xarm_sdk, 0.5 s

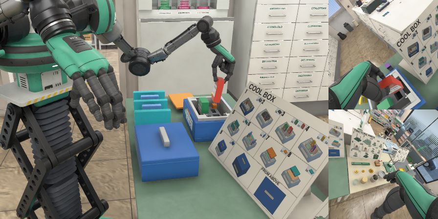R 529 -250 401, 1 0 -100, 100 0 1, 96, tips 15 -12 123, 21 106 124, 4 106 125, -13 107 122, -28 104 102. L 430 480 239, -7 -18 -98, -79 -58 17, 11, tips 16 -27 124, 17 -61 125, 7 -45 63, -10 -43 56, -22 -41 51. Base. Camera 922 -587 630, -53 74 -41, 81 59 1
right.set_servo_cartesian([528.9, -249.8, 400.5, 179.6, -0.1, 90.0])
right.set_gripper_position(850)
right.move_thumb(14.9, -12.0, 123.1)
right.move_index(21.1, 105.7, 124.2)
right.move_middle(4.0, 106.2, 125.3)
right.move_ring(-12.5, 106.7, 121.6)
right.move_little(-28.2, 104.4, 102.2)
left.set_servo_cartesian([430.0, 480.2, 239.4, 170.4, -5.9, -52.6])
left.set_gripper_position(98)
left.move_thumb(15.9, -26.9, 123.9)
left.move_index(17.0, -60.8, 125.5)
left.move_middle(6.7, -45.1, 63.0)
left.move_ring(-9.6, -42.6, 56.0)
left.move_little(-21.7, -41.1, 51.1)
base.move(0.0, 0.0, 0.0)

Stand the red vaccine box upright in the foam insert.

right.set_servo_cartesian([529.0, -249.9, 400.4, 179.5, 0.0, 90.1])
left.set_servo_cartesian([427.4, 514.5, 169.9, 170.1, -6.0, -46.4])
left.set_gripper_position(0)
left.move_thumb(20.6, -55.9, 112.9)
left.move_index(20.4, -32.9, 113.2)
left.move_middle(6.8, -45.1, 62.9)
left.move_ring(-9.7, -42.8, 55.9)
left.move_little(-21.6, -41.8, 51.1)
